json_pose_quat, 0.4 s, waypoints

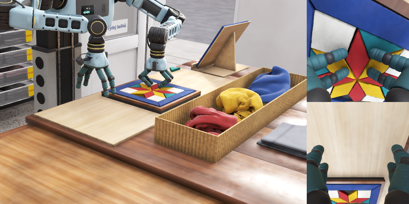R 396 -277 101, 0 0 -100, -100 -2 0, 112, tips 19 -66 131, 19 66 131, -19 66 131, -19 -66 131. L 414 60 27, -1 0 -100, 92 39 -1, 29, tips 19 23 110, 19 -22 110, -19 -23 109, -19 23 109. Base. Camera 1428 -1368 594, -55 77 -34, 80 60 5
{"right": {"position": [0.396, -0.277, 0.101], "rotation": [0.001, 0.715, -0.699, -0.001], "gripper": 0.112, "thumb": [0.019, -0.066, 0.131], "index": [0.019, 0.066, 0.131], "middle": [-0.019, 0.066, 0.131], "ring": [-0.019, -0.066, 0.131]}, "left": {"position": [0.414, 0.060, 0.027], "rotation": [0.004, -0.551, -0.835, 0.000], "gripper": 0.029, "thumb": [0.019, 0.023, 0.110], "index": [0.019, -0.022, 0.110], "middle": [-0.019, -0.023, 0.109], "ring": [-0.019, 0.023, 0.109]}, "base": [0.000, 0.000, 0.000]}

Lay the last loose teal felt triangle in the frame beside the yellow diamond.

{"left": {"position": [0.411, 0.067, 0.042], "rotation": [0.005, -0.554, -0.832, 0.000], "thumb": [0.019, 0.022, 0.109]}}
